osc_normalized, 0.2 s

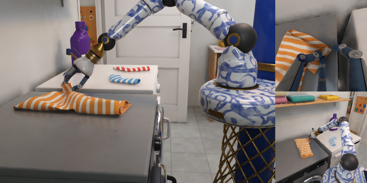R 510 -503 888, 65 -28 -71, -76 -32 -56, 25, tips 0 -6 145, 39 22 147, -7 8 146. Camera 962 535 1181, -60 -75 -28, -78 63 -1

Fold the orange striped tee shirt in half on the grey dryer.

[-0.007, -0.021, -0.016, -0.002, -0.004, 0.001, 0.86, 0.000, 0.000, 0.000, 0.000, 0.000, 0.000, 0.000, 0.000, 0.000]
